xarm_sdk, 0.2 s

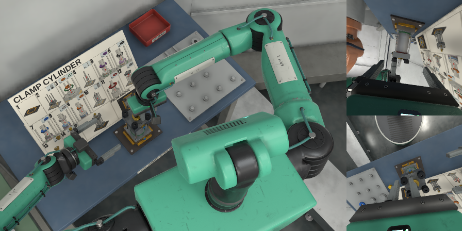R 460 -14 159, 0 0 -100, -3 100 0, 27. L 463 135 138, 26 -94 -20, 96 26 0, 110. Base. Camera -90 230 1436, 36 -22 -91, -46 -89 4
right.set_servo_cartesian([460.1, -14.0, 159.3, 179.8, 0.1, -178.4])
right.set_gripper_position(209)
left.set_servo_cartesian([463.3, 134.5, 137.9, -179.9, 78.2, 105.3])
left.set_gripper_position(849)
base.move(0.0, 0.0, 0.0)

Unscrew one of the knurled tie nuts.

right.set_servo_cartesian([459.9, -14.9, 162.5, 179.4, 0.1, -188.4])
left.set_servo_cartesian([463.3, 134.4, 137.9, -179.9, 78.1, 105.3])
base.move(0.0, 0.2, 0.0)
